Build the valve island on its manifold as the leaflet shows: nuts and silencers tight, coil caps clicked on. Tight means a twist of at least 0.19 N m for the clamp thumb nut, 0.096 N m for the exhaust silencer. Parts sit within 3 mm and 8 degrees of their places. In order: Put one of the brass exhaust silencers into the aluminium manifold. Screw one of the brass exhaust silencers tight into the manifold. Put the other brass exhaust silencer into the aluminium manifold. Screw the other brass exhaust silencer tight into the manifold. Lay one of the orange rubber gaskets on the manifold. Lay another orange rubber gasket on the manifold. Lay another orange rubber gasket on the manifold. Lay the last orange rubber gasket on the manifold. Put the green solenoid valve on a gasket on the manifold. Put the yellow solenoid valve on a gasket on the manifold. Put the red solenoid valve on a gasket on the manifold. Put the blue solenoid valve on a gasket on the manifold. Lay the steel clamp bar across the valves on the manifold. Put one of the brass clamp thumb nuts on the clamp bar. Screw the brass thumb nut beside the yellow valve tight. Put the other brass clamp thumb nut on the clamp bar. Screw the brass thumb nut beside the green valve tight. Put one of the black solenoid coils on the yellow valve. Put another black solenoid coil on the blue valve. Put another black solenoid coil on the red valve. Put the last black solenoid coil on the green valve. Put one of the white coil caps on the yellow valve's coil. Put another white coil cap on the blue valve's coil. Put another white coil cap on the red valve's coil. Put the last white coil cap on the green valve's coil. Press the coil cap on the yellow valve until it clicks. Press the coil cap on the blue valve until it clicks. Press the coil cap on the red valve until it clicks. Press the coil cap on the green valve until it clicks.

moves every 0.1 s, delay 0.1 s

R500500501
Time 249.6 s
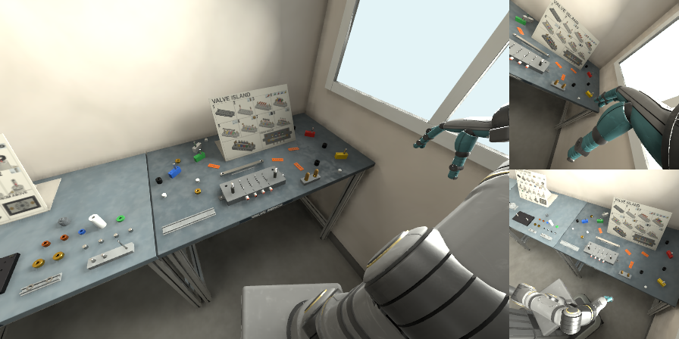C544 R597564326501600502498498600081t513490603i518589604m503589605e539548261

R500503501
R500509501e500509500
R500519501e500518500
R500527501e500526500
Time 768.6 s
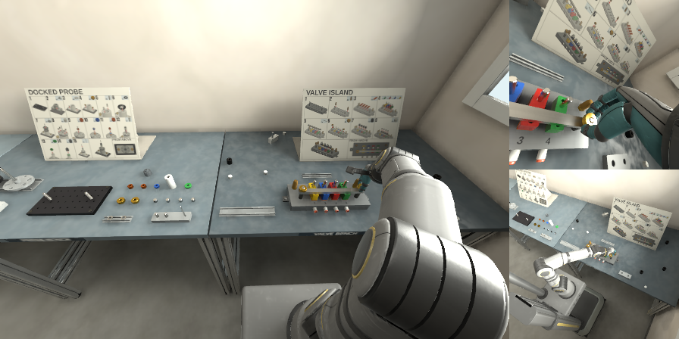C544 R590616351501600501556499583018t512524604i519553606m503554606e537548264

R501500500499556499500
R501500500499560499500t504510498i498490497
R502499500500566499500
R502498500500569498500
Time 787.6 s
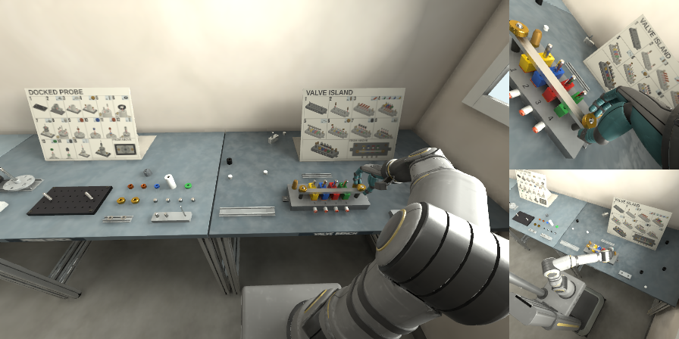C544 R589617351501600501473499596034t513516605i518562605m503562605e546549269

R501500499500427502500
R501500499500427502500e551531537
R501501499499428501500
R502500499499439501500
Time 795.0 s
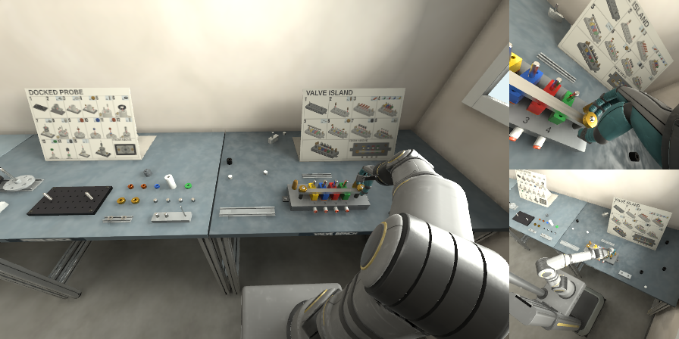C544 R589618351502600500516500599033t513516605i517562605m503562605e539548265

R500499502502464501500
hold
R500500500500495501500
Rt500506500i500495500m500495500
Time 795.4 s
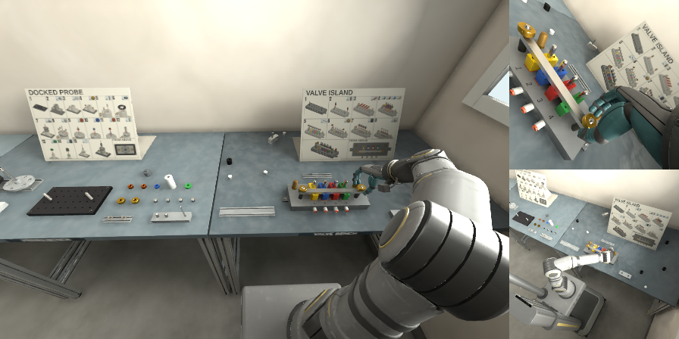C544 R589617351500600502476498597033t513516605i517562605m503562605e547549270

hold
Rt500506500i500495500m500495500
Rt500505500i500495500m500495500
Rt500505500i500495500m500495500
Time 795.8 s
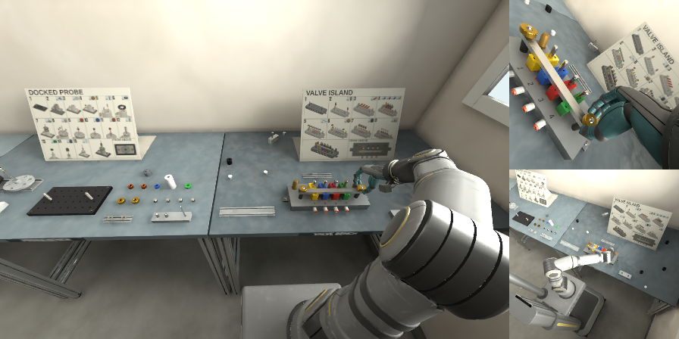C544 R589617351500600502475498597022t513522605i517556605m503556605e548549270

Rt500500499i500495500m500495500
Rt500504499i500498500m500499500
Rt500510497i500495498m500498498
Rt501515496i500493497m500497498
Rt501516496i500492497m501496498
R500499501500511500500
R500499502500532500500t500514496
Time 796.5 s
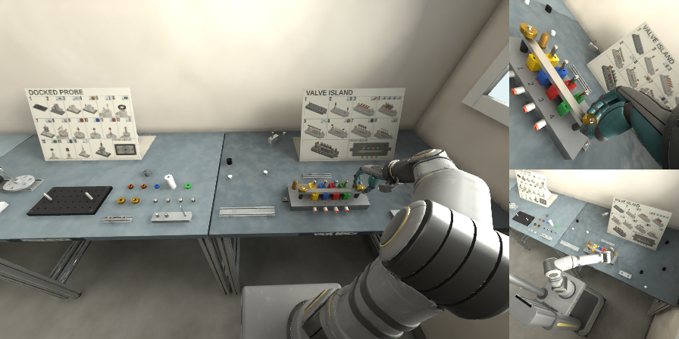C544 R589617351500600502475498597018t513524604i518554605m503555605e548549270

R500499502500549500500
R500499501500556500500t501514496
R501499501500555499500
R501500501500553500500
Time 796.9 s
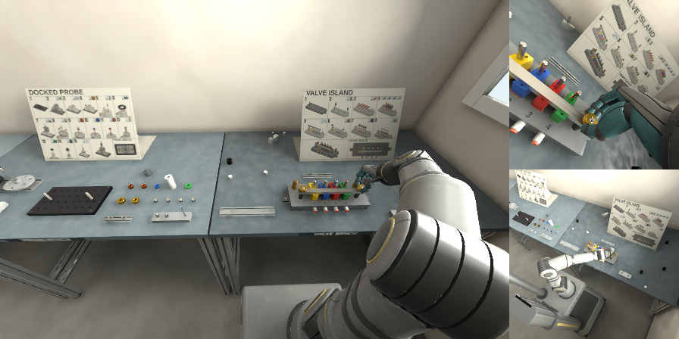C544 R589617351501600501520499598018t512524604i518554605m504556605e541548266

R501500501500552500500
R501500501500553500500
R501500500500556499500t503513496i499491497m500494498
R502500500500559499500
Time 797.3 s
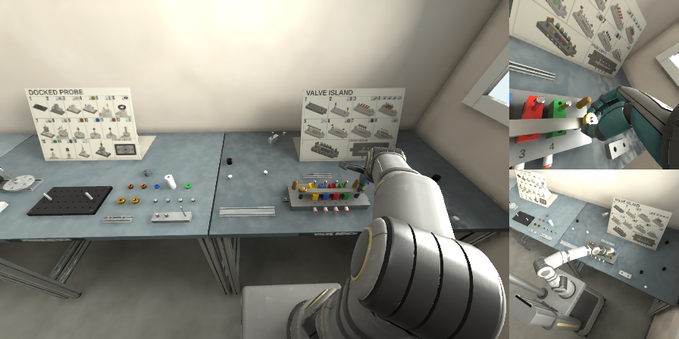C544 R590618351501600500572500570018t512525604i518554605m504556605e536548265

R502499500500563498500e538506526
R502499499500557498500
R502498499500539498500
R502499498500520499500
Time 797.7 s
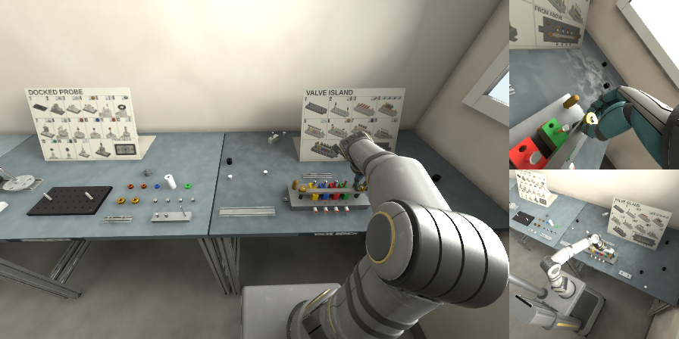C544 R590617351501600499600499509018t512525604i519554605m504556605e546549272

hold
Rt506513496
hold
Rt506512497i499493498m500496498
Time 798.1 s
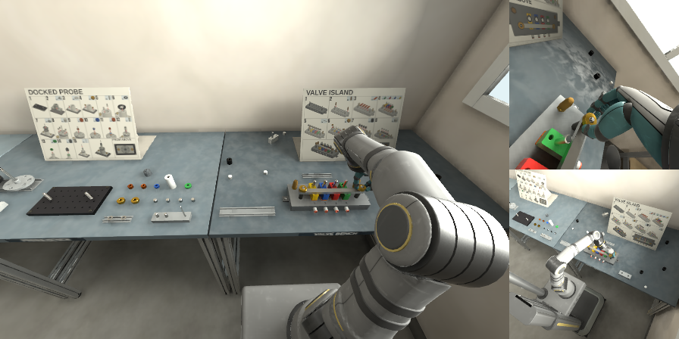C544 R590617350502600499600498492018t511524604i519554605m504555605e550550275

Rt502505499i499497499m500498499
Rt499500500i500501500m500501500
Rt499499500m500502500
Rt500499500i500502500m500502500
Rt500498500i500502500m500503500
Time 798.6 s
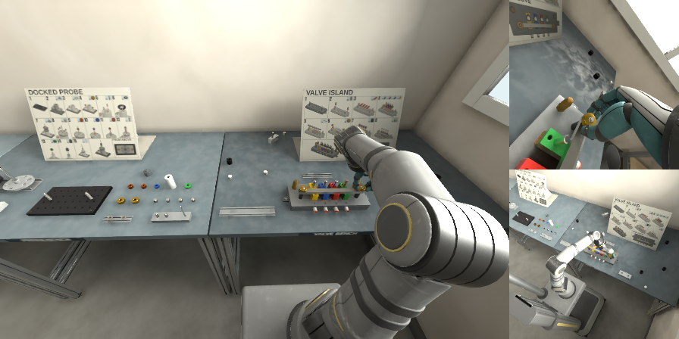C544 R590617350502600499600498492021t511522605i519556605m504556605e550550275

Rt500496500i500504500m500505500
Rt501493499i500506500m500506500
Rt502495500i499505500
hold
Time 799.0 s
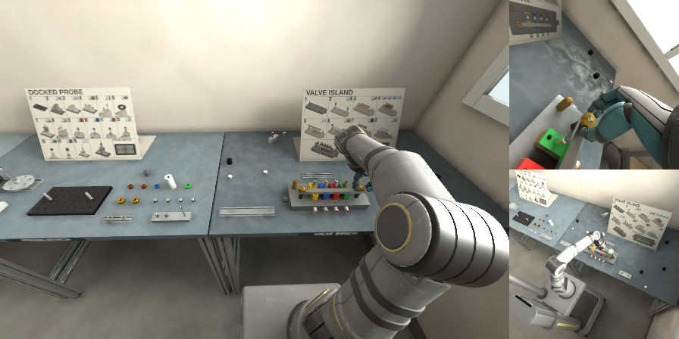C544 R590617350502600499600498492029t511519605i519559605m504561605e550550275

R500500501500499500500
R500500501500484500500
R501500500500465501500
R500500499500448501500
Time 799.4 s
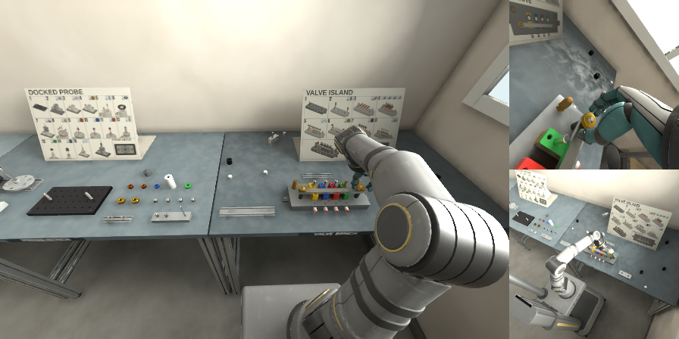C544 R590617350502600499600498495035t512515605i518562605m504563605e549550274

R500500499500441500500
R501499500501441500500
R502498501501444499500
R502497502502455499500e501499490
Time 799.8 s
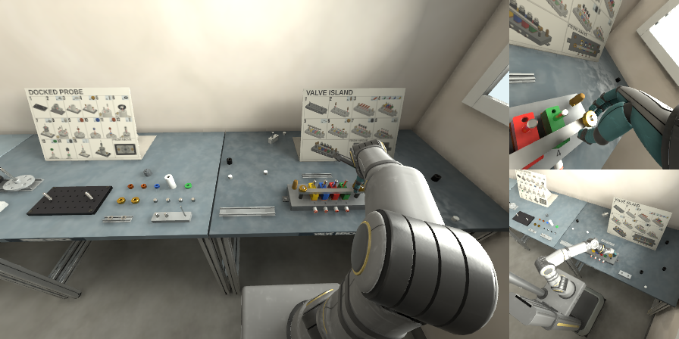C544 R590618350501600499584500555035t513515605i518562605m504563605e537548266

R502498502502472499500
hold
hold
hold
